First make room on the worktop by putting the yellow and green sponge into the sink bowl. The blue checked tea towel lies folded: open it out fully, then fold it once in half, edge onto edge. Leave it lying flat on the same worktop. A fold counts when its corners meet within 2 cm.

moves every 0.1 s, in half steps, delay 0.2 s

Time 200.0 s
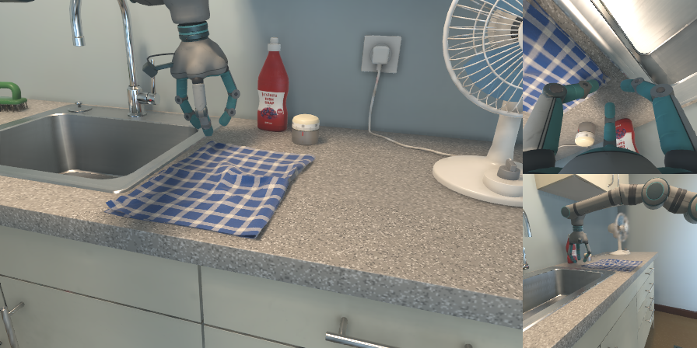C523 R473559465514598512499488599050t500465679i530517679m470517678e435487354

R499498504501500498500
hold
R500498500
hold
hold
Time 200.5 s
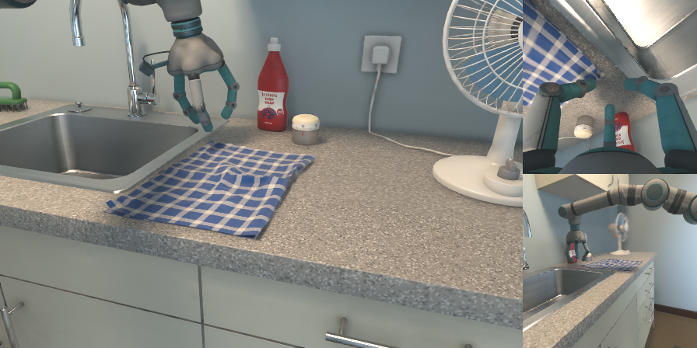C523 R473557468518598513500487599057t500462679i533520679m467519679e434488354

R502500499
hold
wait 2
R506506493497498503500t500502499i497498499m503499499
R510512486496498509500t500508497i489493496m511494496
R510514484494498513500t500504500i496497500m503498500
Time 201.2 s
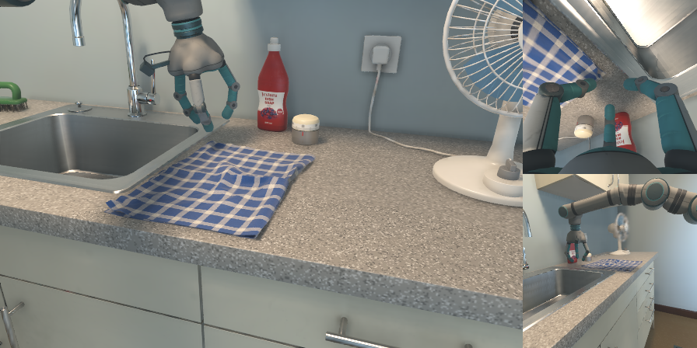C523 R474558467517598512500488599056t500462678i533519679m467519678e435488354

R508512484493496513500i498499501m501499501
R510514486493496511500t500500502i500500502m500500502
R509516488495496511500t500503501i497498501m502499501
R504512493494498509500t500504501m503498501
R503514497490500508500t500502500i499499500m501499500
